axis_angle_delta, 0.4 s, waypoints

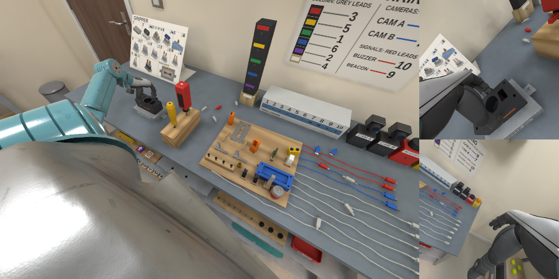R 369 -448 405, 0 0 -100, 100 0 0, 96, tips 15 -12 123, 21 106 124, 4 106 125. L 333 708 71, -1 3 -100, -97 -22 0, 52, tips 14 -11 125, 21 -78 125, 4 -79 126. Base. Head 45 52. Camera 98 53 570, 43 43 -79, 71 -71 0

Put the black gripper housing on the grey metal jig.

right position: 0.0 0.0 0.0; thumb: 0.0 0.0 0.0
left position: 0.0 -0.1 -0.2; gripper: 5.6; thumb: 0.0 0.2 0.0; index: 0.0 -0.2 0.0; middle: 0.0 -0.2 0.0
base: 0.0 0.0 0.0
